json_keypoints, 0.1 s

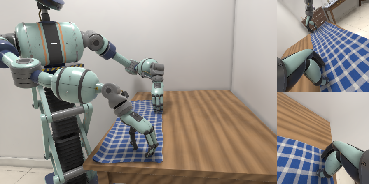R 673 116 769, -5 -3 -100, 88 48 -6, 39, tips 15 19 124, 20 74 125, 4 74 125, -13 74 122. L 389 406 771, -7 5 -100, -78 62 9, 40, tips 15 -20 125, 21 -74 125, 4 -76 126, -12 -74 122. Camera 1162 -198 1117, -81 53 -25, 56 83 -8
{"right": {"points": [679.4, 120.1, 889.3, 647.3, 101.8, 771.3, 699.5, 130.2, 767.7], "thumb": [15.4, 19.3, 124.2], "index": [20.4, 73.7, 125.4], "middle": [3.8, 73.9, 125.4], "ring": [-12.6, 74.2, 121.6]}, "left": {"points": [397.8, 400.2, 890.6, 365.8, 424.8, 773.7, 412.6, 387.2, 768.5], "thumb": [15.1, -19.6, 124.5], "index": [20.9, -74.2, 125.4], "middle": [4.1, -75.5, 126.4], "ring": [-12.4, -74.3, 121.7]}}

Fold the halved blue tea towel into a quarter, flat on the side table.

{"right": {"points": [679.0, 120.0, 899.6, 647.6, 100.2, 781.6, 698.3, 131.8, 778.0], "thumb": [15.2, 18.9, 124.3], "index": [20.2, 74.0, 125.5], "middle": [3.8, 74.1, 125.5]}, "left": {"points": [404.2, 395.8, 906.3, 371.9, 420.2, 789.3, 419.0, 382.4, 784.1], "thumb": [15.1, -19.0, 124.4], "index": [20.9, -74.6, 125.6], "middle": [4.1, -75.5, 126.1], "ring": [-12.4, -74.6, 121.5]}}
